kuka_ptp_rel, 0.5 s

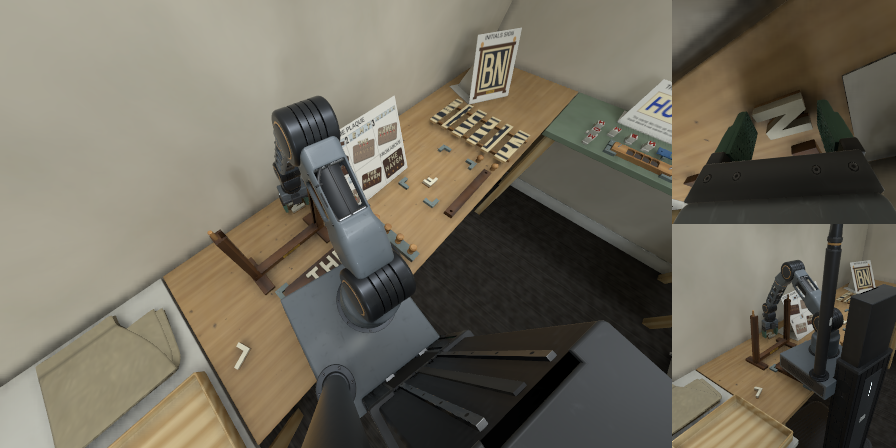R joints 0 48 102 1 30 5, 516 3 773, 0 1 -100, -8 -100 0, 75. Torso joints 486. Base. Head -31 60. Camera -3 132 1497, 43 -26 -87, -52 -86 0

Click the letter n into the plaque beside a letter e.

PTP_REL {A1 -0.15, A2 0.27, A3 -0.21, A4 -0.69, A5 0.14, A6 0.74}
GRIP(34.8)
